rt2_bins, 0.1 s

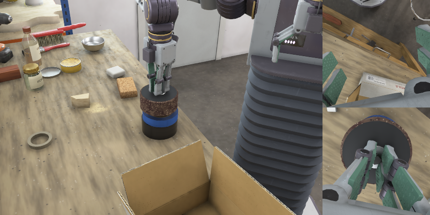R 362 -392 160, 0 0 -100, 50 87 0, 12. L 351 -26 301, 0 0 -100, 0 100 0, 112. Camera 1133 -98 645, -77 -29 -56, -35 93 1

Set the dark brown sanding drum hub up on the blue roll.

0 127 128 123 127 128 128 182 128 128 128 128 128 128 0
